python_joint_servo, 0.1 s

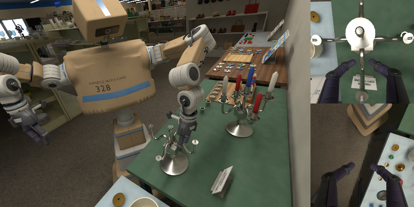R joints 146 51 -123 133 -77 31 115, 288 -326 262, 0 0 -100, 62 78 1, 36, tips 0 -27 146, 0 26 146. L joints 113 19 -123 83 -64 30 104, 436 206 153, -10 -8 -99, -64 77 0, 32, tips 0 25 146, 0 -24 147. Torso joints 482. Base. Camera 835 18 637, -83 19 -53, 30 95 -12
right.servo_j([2.547, 0.897, -2.141, 2.328, -1.344, 0.542, 2.002])
right.gripper.move(0.036)
right.move_thumb(0.000, -0.027, 0.146)
right.move_index(0.000, 0.026, 0.146)
left.servo_j([1.967, 0.329, -2.154, 1.445, -1.120, 0.525, 1.807])
left.gripper.move(0.032)
left.move_thumb(0.000, 0.025, 0.146)
left.move_index(0.000, -0.024, 0.147)
torso.move(0.482)
base.move(0.000, 0.000, 0.000)

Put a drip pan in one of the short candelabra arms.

right.move_index(0.000, 0.027, 0.146)
left.servo_j([1.999, 0.331, -2.147, 1.445, -1.144, 0.552, 1.798])
left.gripper.move(0.033)
